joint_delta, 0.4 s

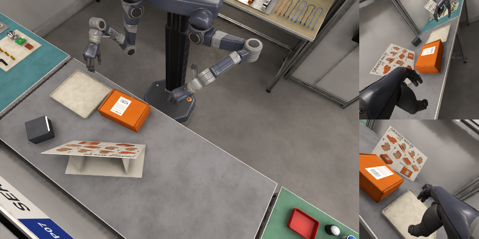R joints 38 19 -6 128 34 -99 -20, 435 -287 177, 27 4 -96, 95 16 28, 70, tips 15 4 124, 23 89 125, 6 89 125, -10 40 66, -22 39 60. L joints 83 95 -90 108 117 -51 -34, 436 254 196, 6 -8 -99, -64 76 -10, 43, tips 15 -18 125, 24 -75 125, 6 -75 125, -10 -40 66, -22 -39 60. Torso joints 602. Base. Camera 981 475 1183, -41 -14 -90, -43 90 5

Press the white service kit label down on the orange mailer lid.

done
